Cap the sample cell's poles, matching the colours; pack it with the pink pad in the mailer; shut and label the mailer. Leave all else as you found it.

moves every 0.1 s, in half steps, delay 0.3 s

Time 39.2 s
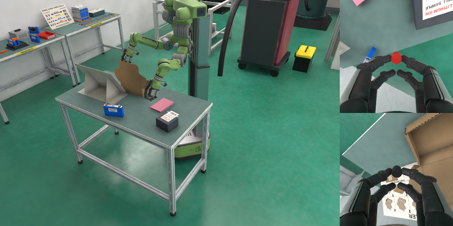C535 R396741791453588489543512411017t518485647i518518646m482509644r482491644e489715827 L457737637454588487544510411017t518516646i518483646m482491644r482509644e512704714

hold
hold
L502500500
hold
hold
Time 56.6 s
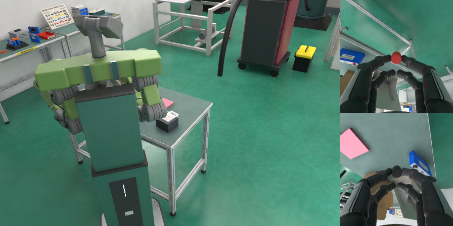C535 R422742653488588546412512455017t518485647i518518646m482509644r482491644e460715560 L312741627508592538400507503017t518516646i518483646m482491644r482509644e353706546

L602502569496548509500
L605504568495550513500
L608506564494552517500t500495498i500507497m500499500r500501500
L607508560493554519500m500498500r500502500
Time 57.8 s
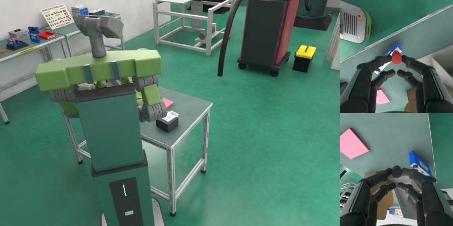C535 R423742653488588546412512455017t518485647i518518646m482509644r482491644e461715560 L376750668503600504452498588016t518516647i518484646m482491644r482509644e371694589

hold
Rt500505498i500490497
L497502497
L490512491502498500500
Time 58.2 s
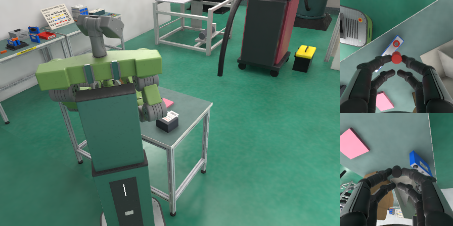C535 R423742653488588546412511455017t518485647i518518646m482509644r482491644e461715560 L383755672500600500456500590016t518516647i518484646m482491644r482509644e375691595

L481522485
L478530482
L479530486
L488528491
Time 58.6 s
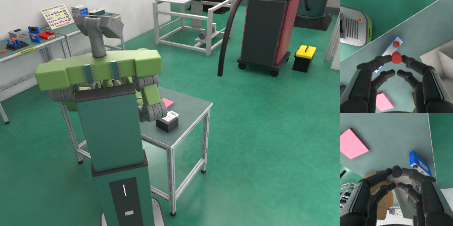C535 R423742653488588546412511455017t518484647i518517646m482509644r482491644e461715560 L382756672500600501456500590016t518516647i518484646m482491644r482509644e375692594

L497522497
L500516498
L501514496
L499508496
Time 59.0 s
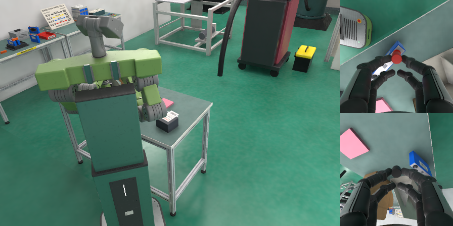C535 R423742653488588546412511455017t518484647i518517646m482509644r482491644e461715560 L378762669500600501455499589016t518516647i518484646m482491644r482509644e373696592

hold
hold
Lt500497499i500504499
Lt500499500i500500501
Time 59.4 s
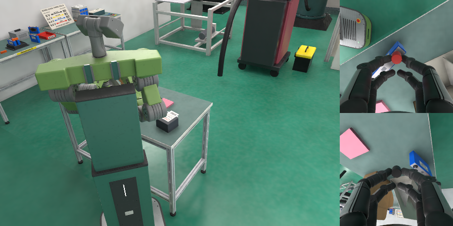C535 R423742653488588546412511455017t518484647i518517646m482509644r482491644e461715560 L378765669500600501455499589016t518516647i518484646m482491644r482509644e373697592

Lt500501500i500499500m500499500r500501500
Lt500502500i500498500m500498500r500502500
Lt500502499i500498499m500497500r500503500
Lt500503500i500497500m500496500r500504500
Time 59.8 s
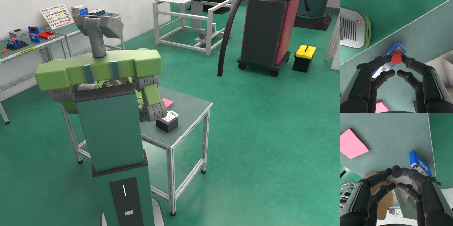C535 R423742653488588546412511455017t518484647i518517646m482509644r482491644e461715560 L378765669500600501455499589017t518516647i518483646m482491644r482509644e373697592

Lt500508500i500491500m500489501r500511501
L500498498i500493500m500488502r500512502
Li500495500m500490502r500510502
Lm500494502r500506502
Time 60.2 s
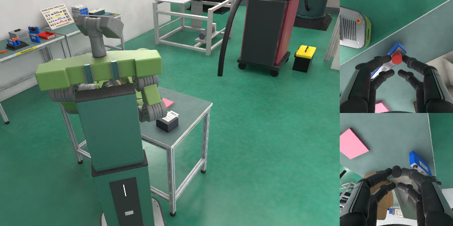C535 R423742653488588546412511455017t518484647i518517646m482509644r482491644e461715560 L378765669500600501455499589022t518519646i518481646m482488644r482512644e373697592

hold
hold
Lm500499500r500501500
hold
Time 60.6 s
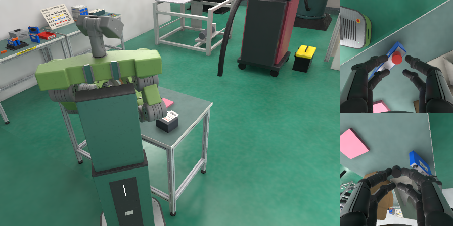C535 R423742653488588546412511455017t518484647i518517646m482509644r482491644e461715560 L378765669500600501455499589036t518526647i518474646m482476646r482524646e373697592

L497498497m500499500
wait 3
L499474498
L497456503
L489466520
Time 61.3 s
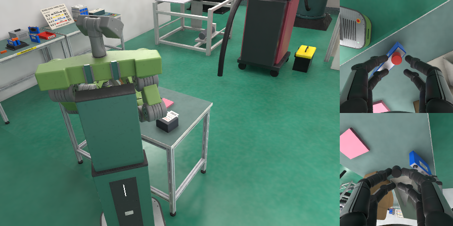C535 R423742653488588546412511455017t518484647i518517646m482509644r482491644e461715560 L378765669500600501455499589036t518526647i518474646m482474647r482526647e373697592

L482492531
L486512523
L494522509
L499520498i500501501
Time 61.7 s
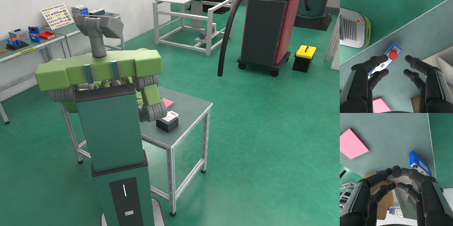C535 R423741653488588546412511455017t518484647i518517646m482509644r482491644e461715560 L376760672500600501455499589036t518526647i518474646m482474647r482526647e373694594

L498520493
Li500502503
Li500502503
L499514498
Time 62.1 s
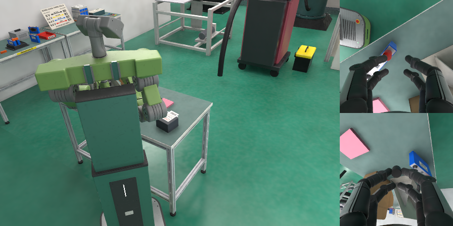C535 R423741652487588546412511455017t518484647i518517646m482509644r482491644e461715560 L375761674500600500455500589037t518526647i518473645m482474647r482526647e372691598

R495500503 L499496498i500503503
R491502504499498498500 L499470496
R487502503497496497500 L502436484512500501500e502518461
R485500500497496497500e490500516 L504414468522500503500i500500499e504534433
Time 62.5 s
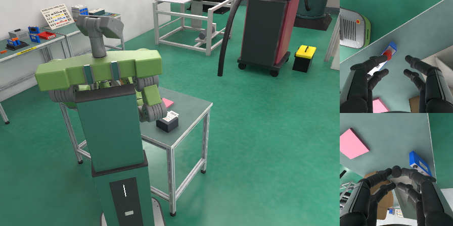C535 R423742653488588546412511455017t518484647i518517646m482509644r482491644e460715560 L375760674500600500455500589037t518526647i518473646m482474647r482526647e372691598

R486500499497498497500 L506426450532502506500e506562409
R488502499497498497500e492504516 L511446441541502508500e506582394
R489502503497496497500 L511458439546502507500
R483502508497494497500 L510462436554502507500
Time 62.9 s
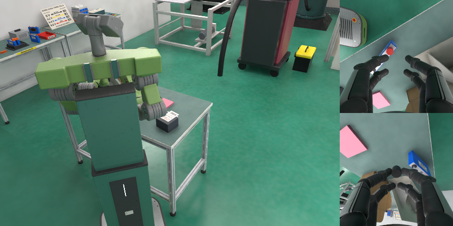C535 R420743654488589544413512452017t518484647i518517646m482509644r482491644e459714562 L375747671498599511455490589035t518526647i518475647m482474647r482526647e372694590

R479504511495494497500 L511466433562504509500
R475506510493492494500 L510472426566510515500
R473504510491490494500 L509476422569516520500
R472504512489490493500 L511482424569520528500
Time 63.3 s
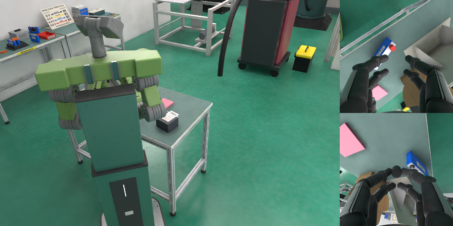C535 R417743656489591541415512449017t518484647i518517646m482509644r482491644e457714566 L378738659493589546458456579036t518526647i518475647m482474647r482526647e373712565

R469504515487488493500 L514486429567524536500
R467504516487488493500 L514492436563526543500
R467504516487486493500 L515496440560524548500
R469506517487488493500 L520502447553522551500
